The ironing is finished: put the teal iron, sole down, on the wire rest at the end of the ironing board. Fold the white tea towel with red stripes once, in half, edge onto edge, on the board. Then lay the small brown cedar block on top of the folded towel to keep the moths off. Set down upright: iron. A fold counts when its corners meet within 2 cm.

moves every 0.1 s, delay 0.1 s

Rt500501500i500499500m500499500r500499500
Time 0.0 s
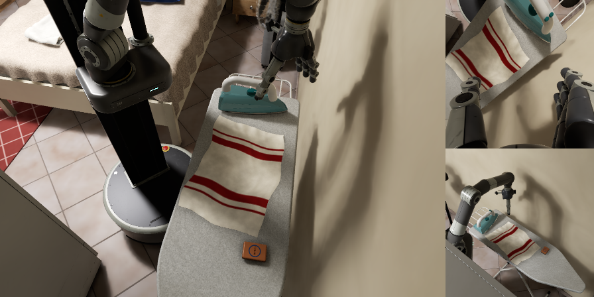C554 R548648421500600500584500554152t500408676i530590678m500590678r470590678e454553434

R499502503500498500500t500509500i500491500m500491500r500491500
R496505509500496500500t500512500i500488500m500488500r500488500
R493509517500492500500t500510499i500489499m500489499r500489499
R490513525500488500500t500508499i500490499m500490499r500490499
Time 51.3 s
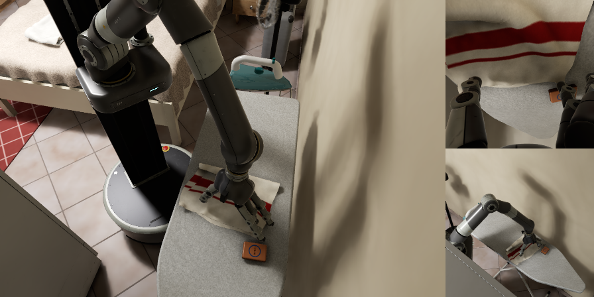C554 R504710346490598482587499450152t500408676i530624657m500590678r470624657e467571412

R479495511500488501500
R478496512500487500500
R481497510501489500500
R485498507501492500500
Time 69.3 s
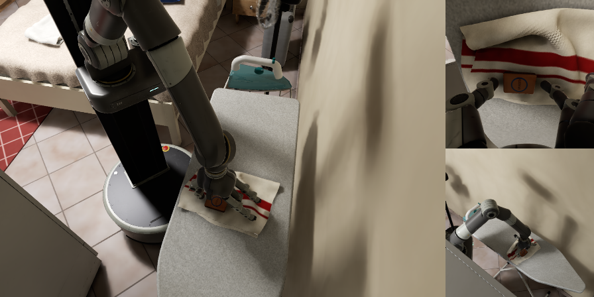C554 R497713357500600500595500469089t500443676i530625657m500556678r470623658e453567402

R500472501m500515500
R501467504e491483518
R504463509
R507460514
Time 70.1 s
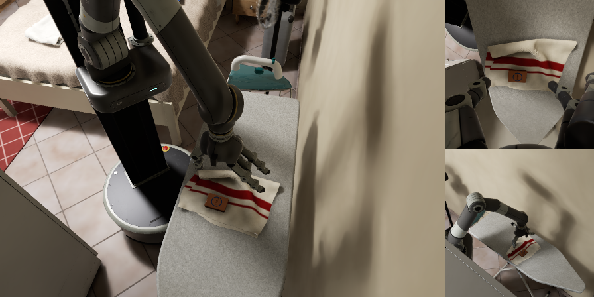C554 R502681369501600499595499469119t500428676i530625657m500570678r470623658e442552421

R511461524
R510464521
R508473516
R506482511
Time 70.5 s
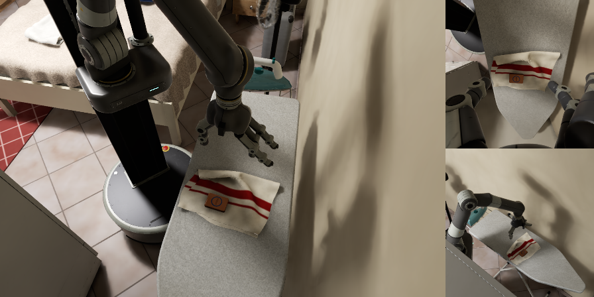C554 R506665378500600499595499469119t500428676i530625657m500570678r470623659e437547429

R504491506
hold
hold
hold
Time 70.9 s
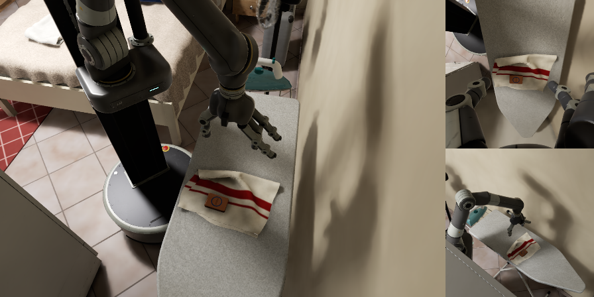C554 R507663380500600500595500469119t500428676i530625657m500570678r470623659e436547430

hold
hold
hold
hold
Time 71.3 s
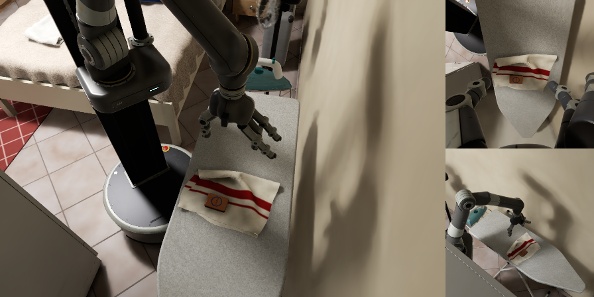C554 R507663379500600500595500469119t500428676i530625657m500570678r470623659e437547430

hold
hold
hold
hold
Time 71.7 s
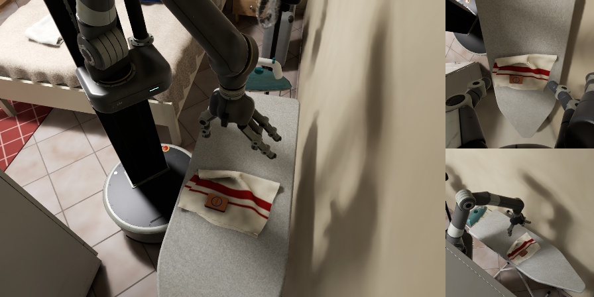C554 R507663379500600500595500469119t500428676i530625657m500570678r470623659e437547430

done
